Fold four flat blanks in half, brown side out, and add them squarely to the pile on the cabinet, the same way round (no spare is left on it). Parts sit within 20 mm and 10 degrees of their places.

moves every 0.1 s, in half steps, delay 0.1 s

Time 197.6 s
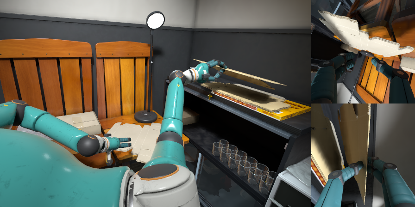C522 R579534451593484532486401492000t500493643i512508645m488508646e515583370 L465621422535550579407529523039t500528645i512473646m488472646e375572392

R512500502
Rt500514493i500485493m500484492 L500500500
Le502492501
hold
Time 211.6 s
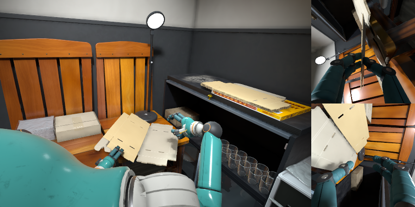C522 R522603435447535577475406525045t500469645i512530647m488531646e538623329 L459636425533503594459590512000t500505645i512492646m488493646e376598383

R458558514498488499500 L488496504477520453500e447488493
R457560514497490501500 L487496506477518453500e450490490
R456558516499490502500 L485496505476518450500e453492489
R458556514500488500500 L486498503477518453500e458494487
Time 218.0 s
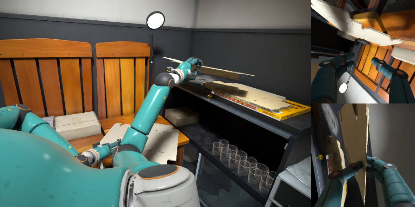C522 R551531448571483568490401487000t500493643i512507645m488507645e480593363 L456620417528529591407530519039t500529646i512472647m488472647e375576392

R604506519499546502500 L530502522475514505500
R601510520500544500500 L531502520475512505500
R588508516500538500500 L527500519479510505500
R567504510502528501500 L520500514484508503500
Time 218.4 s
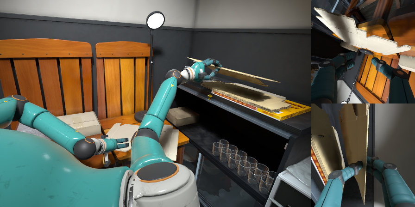C522 R574533452591485539487401492000t500493643i512507645m488507645e496582371 L463621422535547581407529523039t500529646i512472647m488472647e375568393

R535500504502516501500t500515492i500484491 L510500508491506501500
L503500503
hold
R499502502
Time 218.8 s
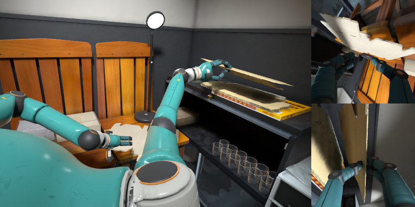C522 R583533453595484526486401493000t500492643i512507645m488507645e507574373 L466621424537553576408530525039t500529646i512472647m488472647e375565393

hold
R500502500 L502502501
R500514500497498501500 L514504509495502502500
R501532498497498503500 L529508519488506504500
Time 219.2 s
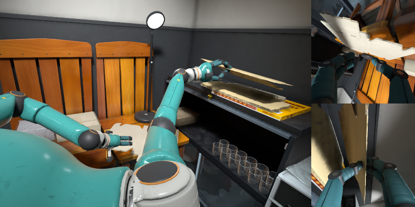C522 R583533453595485526486401493000t500492643i512507645m488507645e506574373 L466621424537553576408530525039t500529646i512472647m488472647e375565393

R503552499498500506500 L542508531482510504500e524478505
R503562497497500508500 L552510538477512504500e537474505
R503564497495498507500 L558510539476512506500
R503562499495498507500 L558510539476512506500
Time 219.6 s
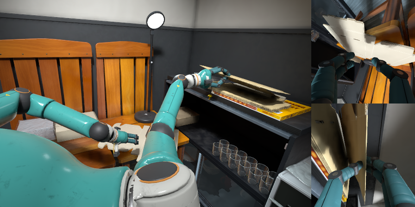C522 R584544453596489527490401495000t500492643i512507645m488507645e505580372 L475624430540564566408530527039t500529646i512472647m488472647e381561394

R501554498495498507500 L556510540477514504500
R501550498495498507500 L557514542475514504500
R501540498497500509500 L557514542475512505500
R500532500497500509500e487500500 L557512541476512506500
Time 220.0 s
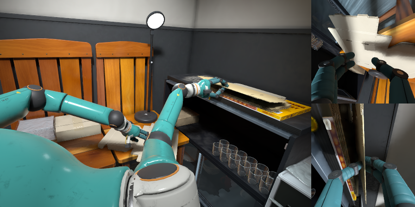C522 R584556452595495529496400499000t500492644i512506645m488507645e504586370 L488627439543576549410532530039t500529646i512472647m488472647e394559395

R500522500495500509500 L550508533482510504500
R500516500495500507500 L534508523486508503500
R500508500 L517506513
R500504500499500502500 L505502504498502499500
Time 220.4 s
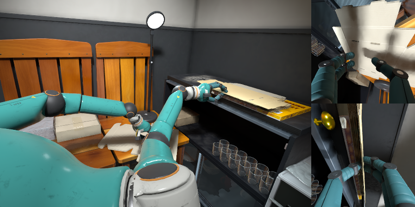C522 R584562452596502529502400502000t500492644i512506644m488506645e502586370 L498629446543584533411533532039t500529646i512472647m488472647e409563392

hold
hold
Rt500513494i500488494m500488494
Rt500505498i500495498m500495498
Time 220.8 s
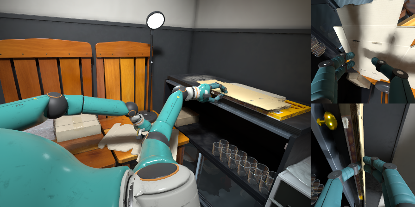C522 R584563452596503529503400502000t500492644i512506644m488506645e502586370 L499629446544584532412534532039t500529646i512472647m488472647e410563391

Rt500499500i500501500m500501500
Rt500498500i500502500m500502500
Rt500497500i500503500m500503500
Rt500497500i500504500m500504500
Rt500488500i500512501m500513501
